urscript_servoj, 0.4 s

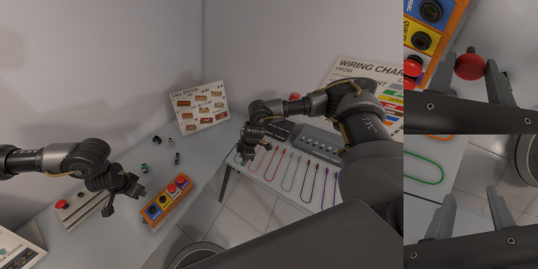R joints 93 48 -116 113 -67 -7 83, 451 -338 871, 1 0 -100, -94 34 0, 40. L joints 88 29 -107 126 -70 -22 144, 428 158 886, 17 -13 -98, 65 76 1, 38. Torso joints 760. Base. Camera 128 -23 1458, 67 -21 -71, -29 -96 0
servoj([1.6301, 0.8457, -2.0209, 1.9776, -1.1760, -0.1246, 1.4444]) # right
rq_move(162) # right
servoj([1.5375, 0.5106, -1.8655, 2.2068, -1.2133, -0.3842, 2.5092]) # left
rq_move(167) # left
set_torso([0.760])
set_base([0.000, 0.000, 0.0000])

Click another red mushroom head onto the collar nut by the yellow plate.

servoj([1.6326, 0.8449, -2.0200, 1.9793, -1.1783, -0.1227, 1.4471]) # right
servoj([1.5180, 0.3284, -1.8588, 2.2007, -1.2068, -0.3851, 2.4219]) # left
rq_move(189) # left
set_torso([0.759])
set_base([0.000, 0.000, 0.0003])
